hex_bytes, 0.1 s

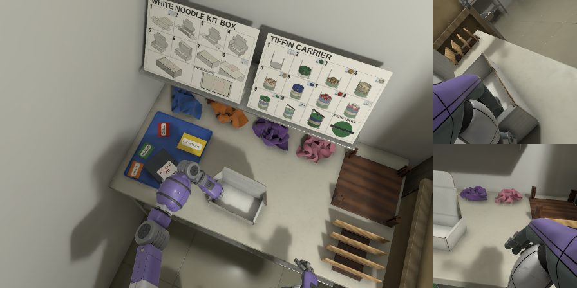R 268 1372 54, -42 87 27, 53 0 85, 96, tips 15 -10 124, 21 103 125, 4 104 125, -12 104 122. L -21 1498 394, 8 99 11, -84 1 55, 4, tips 16 -35 124, 20 -55 126, 4 -54 125, -12 -52 122. Base. Camera 2332, 0 92 39, 100 1 0

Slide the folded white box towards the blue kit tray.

80080080080080080000080080080080080080080080080080080080079782E80F7FA7FE7BCFFF800800800800800800800800800800800800800800800
